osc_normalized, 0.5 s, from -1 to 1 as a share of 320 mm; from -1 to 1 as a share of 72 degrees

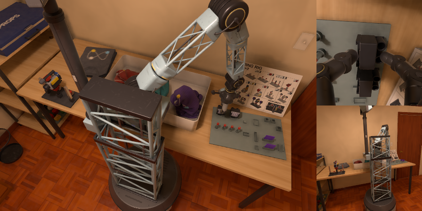R 425 -415 84, 4 0 -100, 99 14 4, 40, tips 0 -33 176, 30 125 157, 0 31 178, -30 124 157. Base. Camera -507 -310 1181, 57 22 -79, 36 -93 0

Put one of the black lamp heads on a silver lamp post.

[-0.004, 0.000, -0.013, 0.000, 0.000, 0.000, 0.60, 0.000, 0.017, 0.001, 0.000, 0.000, 0.000, 0.000, -0.017, 0.000, 0.000, 0.000, 0.000, 0.000, 0.000, 0.000]
